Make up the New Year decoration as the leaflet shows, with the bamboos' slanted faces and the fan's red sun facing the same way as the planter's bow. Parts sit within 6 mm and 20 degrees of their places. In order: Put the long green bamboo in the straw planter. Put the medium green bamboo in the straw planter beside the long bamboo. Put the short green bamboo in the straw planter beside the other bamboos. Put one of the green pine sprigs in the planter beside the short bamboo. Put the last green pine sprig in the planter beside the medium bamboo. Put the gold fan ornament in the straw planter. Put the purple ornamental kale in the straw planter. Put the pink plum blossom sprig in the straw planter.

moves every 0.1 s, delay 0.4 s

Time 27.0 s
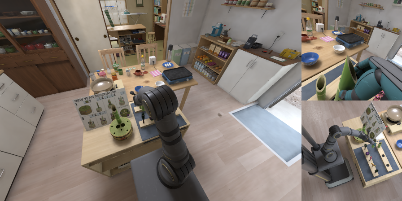C548 R484647387468586541579500562027t513516604i518557605m503556605e507555298

R449499453499516500500
R447500456499516500500
R444501462499517500500
R442503469499517500500
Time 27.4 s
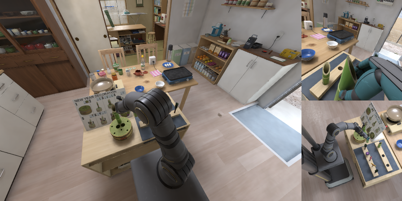C547 R467644372476586545588500547027t513516604i518557605m503556605e500555296

R447507480499516500500
R455510490499513500500
R470511498499509500500
R482511501
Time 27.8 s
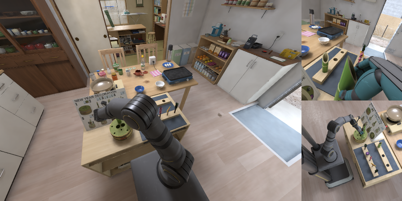C547 R449644357485586548596500529027t513516604i518557605m503556605e489560296

R493507502t502516497i499490497m501494498
hold
hold
hold
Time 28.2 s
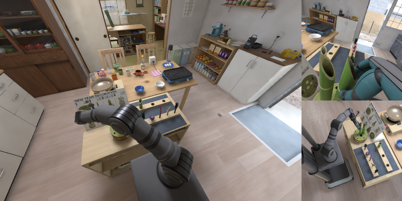C547 R434647352494587549599499513027t513516604i518557605m503556605e477574299

hold
hold
hold
hold
